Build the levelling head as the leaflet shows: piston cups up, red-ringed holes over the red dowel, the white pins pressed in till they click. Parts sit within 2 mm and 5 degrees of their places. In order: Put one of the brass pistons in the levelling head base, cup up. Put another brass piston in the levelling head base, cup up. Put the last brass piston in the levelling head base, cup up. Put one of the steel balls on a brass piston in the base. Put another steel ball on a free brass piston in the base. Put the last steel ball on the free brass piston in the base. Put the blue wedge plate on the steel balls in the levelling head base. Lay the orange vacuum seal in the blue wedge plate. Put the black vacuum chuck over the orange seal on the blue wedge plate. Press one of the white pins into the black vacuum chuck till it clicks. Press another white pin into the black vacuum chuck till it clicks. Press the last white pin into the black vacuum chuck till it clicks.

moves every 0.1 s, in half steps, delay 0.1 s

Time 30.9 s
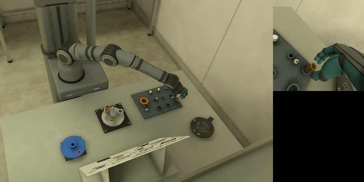C548 R595755471500600500590500544029t512519605i520561605m506561606e499695478

hold
R497504500
hold
hold
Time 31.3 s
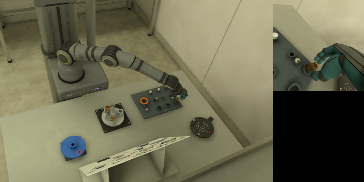C548 R595757471500600500590500545030t512519605i520561605m506561606e500696478

hold
Rt500504500i500498500m500496500
Rt500506500i500495500m500494500
hold
Rt500505500i500495500m500494500
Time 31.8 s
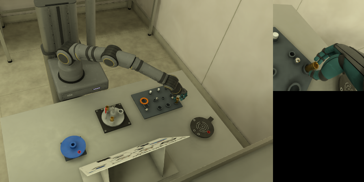C548 R595757471500600500590500545025t512521605i520559605m506558606e500696478

Rt500504500i500495500m500494500
Rt500505500i500495500m500494500
Rt500505500i500495500m500494499
Rt500500499i501500500m500494500
